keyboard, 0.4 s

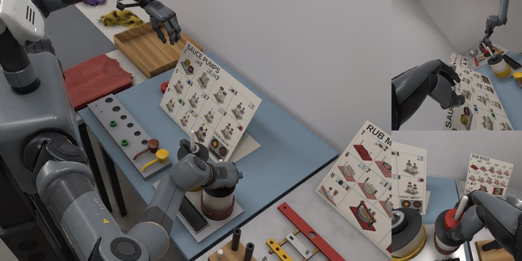R 69 928 661, -7 93 37, 98 0 19, 48, tips 17 14 124, 26 78 125, 6 79 124, -14 43 57. L -98 763 1135, 28 93 -24, -71 37 60, 34, tips 16 -21 124, 26 -72 125, 6 -72 125, -13 -40 66. Base. Camera 1967, 0 74 68, 100 0 0

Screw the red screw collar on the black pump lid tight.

R> a1 e10 x15
